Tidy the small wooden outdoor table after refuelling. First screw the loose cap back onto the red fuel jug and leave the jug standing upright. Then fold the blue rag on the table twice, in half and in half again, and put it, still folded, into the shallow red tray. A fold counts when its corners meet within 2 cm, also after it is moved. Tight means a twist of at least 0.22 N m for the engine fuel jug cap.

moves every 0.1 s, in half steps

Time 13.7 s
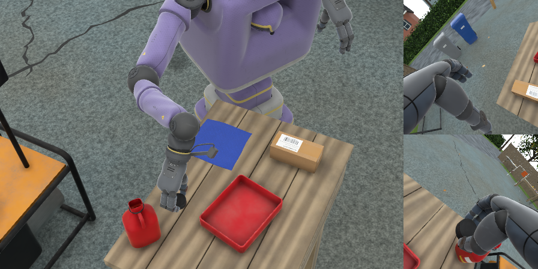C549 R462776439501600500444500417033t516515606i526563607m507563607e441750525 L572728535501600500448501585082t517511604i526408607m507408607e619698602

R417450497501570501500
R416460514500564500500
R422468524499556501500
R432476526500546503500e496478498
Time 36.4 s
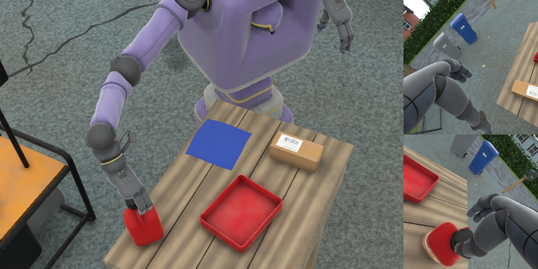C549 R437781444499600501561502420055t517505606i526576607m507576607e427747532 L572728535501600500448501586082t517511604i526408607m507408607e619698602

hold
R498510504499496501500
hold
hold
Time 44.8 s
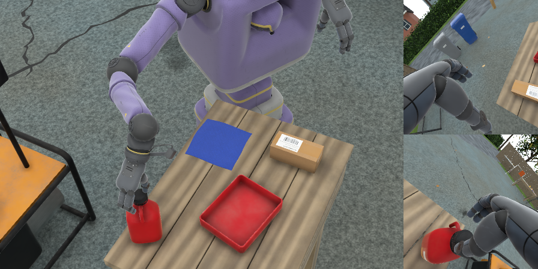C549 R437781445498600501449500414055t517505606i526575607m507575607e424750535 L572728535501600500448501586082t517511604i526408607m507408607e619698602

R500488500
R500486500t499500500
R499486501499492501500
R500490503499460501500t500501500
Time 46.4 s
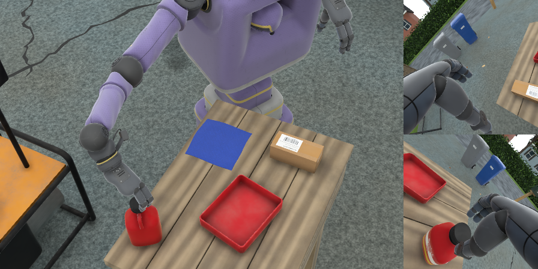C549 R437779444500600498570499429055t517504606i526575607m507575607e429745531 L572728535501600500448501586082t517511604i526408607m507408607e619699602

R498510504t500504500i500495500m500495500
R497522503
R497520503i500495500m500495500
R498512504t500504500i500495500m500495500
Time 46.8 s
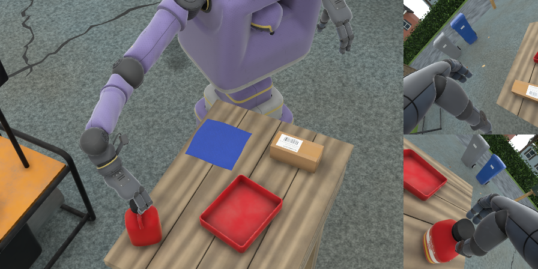C549 R436783443499600498570499429047t517508606i526570607m507570607e429747530 L572728535501600500448501586082t517511604i526408607m507408607e619699602

Ri500495500m500495500
Rt500504500i500495500m500495500
Rt500504500i500499500m500495500
Rt500504500i500501500m500495500
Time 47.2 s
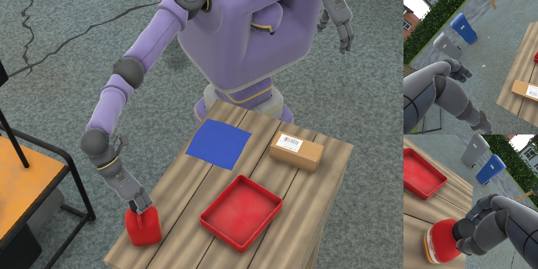C549 R436783444499600498570499429039t517512606i526566607m507566607e429747531 L572728535501600500448501586082t517511604i526408607m507408607e619699602

Rt500504500m500495500
Rt500504500
Rt500499500
Rm500494500
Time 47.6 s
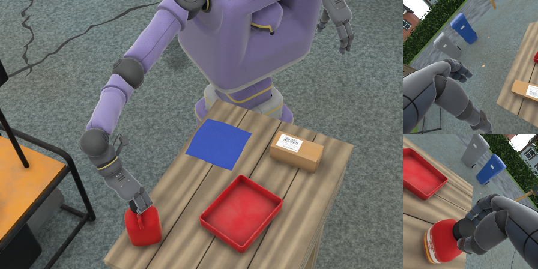C549 R436783444499600498570499429038t517513606i526566607m507566607e429747531 L572728535501600500448501586082t517511604i526408607m507408607e619699602

hold
hold
Rt500506499i500496499m500498499
Rt501513498i500492498m500495499
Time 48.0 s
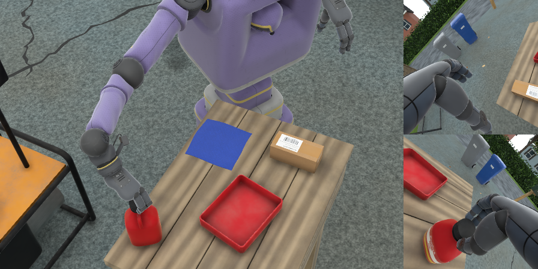C549 R436783444499600498570499429037t517513606i526565607m507565607e429747531 L572728535501600500448501586082t517511604i526408607m507408607e619699602

Rt501514498i500491498
Rt501514498i500490497m500494499
Rt501517497i500487496m500493498
R501502504t502519496i500486496m500492498
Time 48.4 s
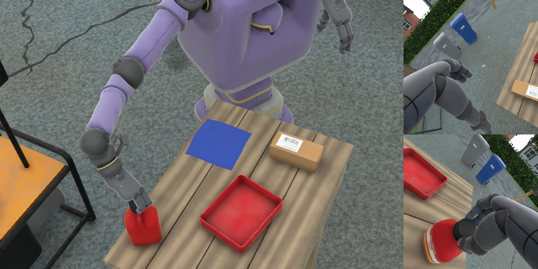C549 R436783444499600498570499429034t516514605i526564606m507564606e429747531 L572728535501600500448501586082t517511604i526408607m507408607e619699602

R501508504t502520496i500485496m500491498
R501512504m500492498
R501516504t503522495i500484495m500491498
R500520503t503525494i500482495m500490498
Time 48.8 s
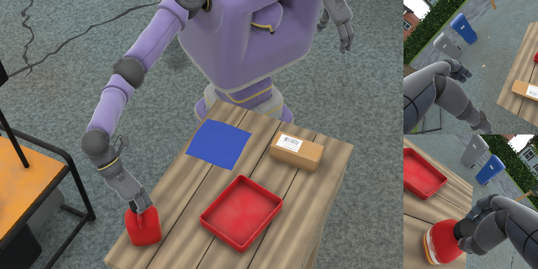C549 R436784444500600497570498429033t516515605i526563606m507563606e429747531 L573728535500600500448501586082t517511604i526408607m507408607e619699602

R500524503501504501500t504528492i500481493m500489497
R498528504503520503500
R498530504503536503500i500482494
R497530503503544500500t504528493m500490498
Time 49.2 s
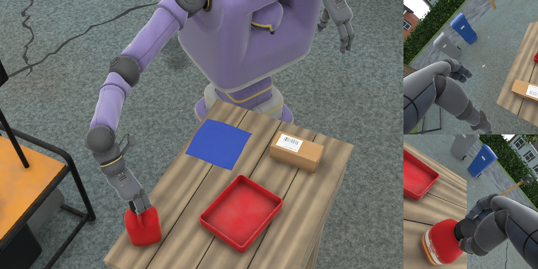C549 R436784444499600497556498417032t514515605i526563606m507563606e425749534 L573728535500600500448501586082t517511604i526408607m507408607e619699602

R497532503503546500500
R497532503504546502500
R497534503504546502500
R498534504503548500500
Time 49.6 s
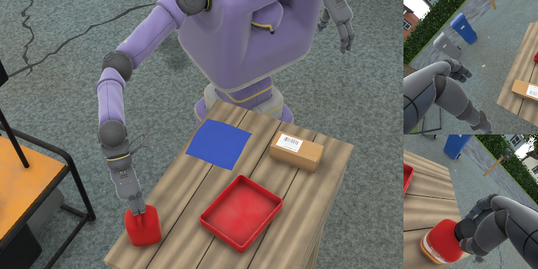C549 R436785443498600497524497403032t513515605i526563606m507563606e420749539 L573728535500600500448501586082t517511604i526408607m507408607e619699602

R498536504503548500500
R498536504506546500500
R498536504506546500500
R498538504506546500500
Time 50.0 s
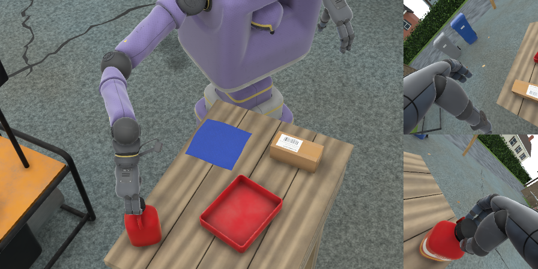C549 R436785443498600498490497401032t512515605i526563606m507563606e419749539 L573728535500600500448501586082t517511604i526408607m507408607e619699602

R498538504506546500500
R498538504506548500500
R500538506504548502500
R500538506504546502500
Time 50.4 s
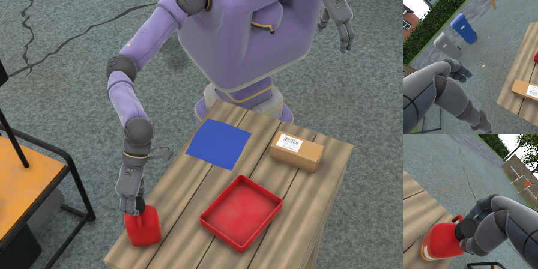C549 R436785443497600498456497410032t512515605i526563606m507563606e422751537 L573728535500600499448501586082t517511604i526408607m507408607e619699602

R498538504504546499500
R498538504504548499500
R500538506506548500500
R500538506506548500500
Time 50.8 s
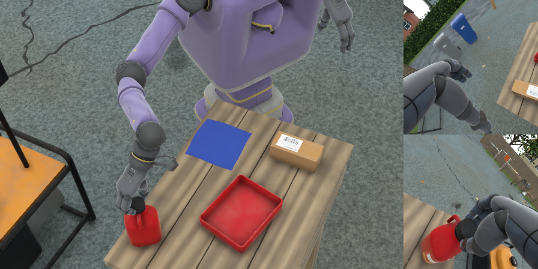C549 R436785443498600499428498431032t512515605i526562606m507562606e429754532 L573728535500600499448501586082t517511604i526408607m507408607e619699602

R500538506506546500500
R500536506506546500500
R501536504506548500500
R501536504506548500500
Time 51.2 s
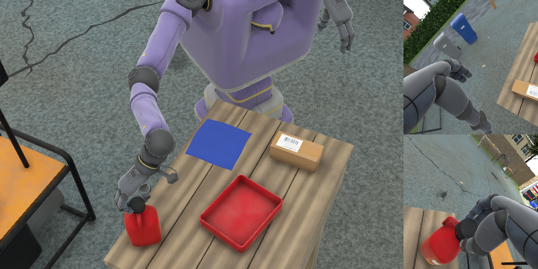C549 R436785443498600500408498460032t512515605i526562606m507562606e439754527 L573728535500600499448501585082t517511604i526408607m507408607e619699602

R501534504504546499500
R501534504504546499500
R501534504504544499500
R501534504503528500500
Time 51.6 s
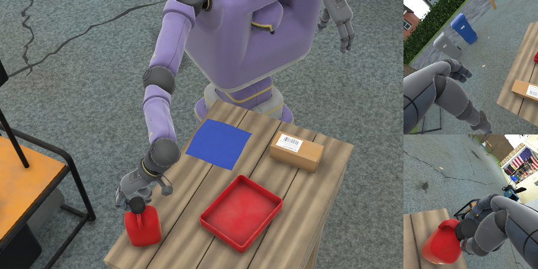C549 R436785443499600501400499491032t512515605i526562606m507562606e451750521 L573728535500600499448501586082t517511604i526408607m507408607e619699602

R501532504503510500500
hold
hold
R501514504503500497500t503514498i500491498m500495499
